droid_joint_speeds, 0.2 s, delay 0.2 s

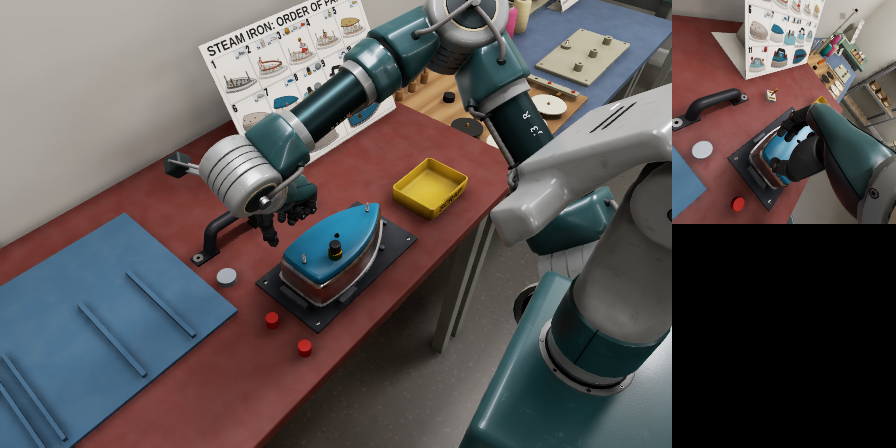R joints 129 21 -118 106 -77 102 -32, 479 -85 140, 0 0 -100, 25 -97 0, 33, tips 15 23 125, 24 71 125, 6 71 126, -10 40 66, -21 39 60. Torso joints 556. Base. Camera 113 308 707, 38 -57 -72, -83 -56 0

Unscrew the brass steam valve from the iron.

[0.06, 0.03, -0.08, 0.00, 0.39, 0.14, 0.55, 0.65, 0.000, 0.000, 0.000, 0.000, 0.000, 0.000, 0.000, 0.000, 0.000, 0.000, 0.000, 0.000, 0.000, 0.000, 0.000, 0.000, 0.000, 0.000, 0.00]
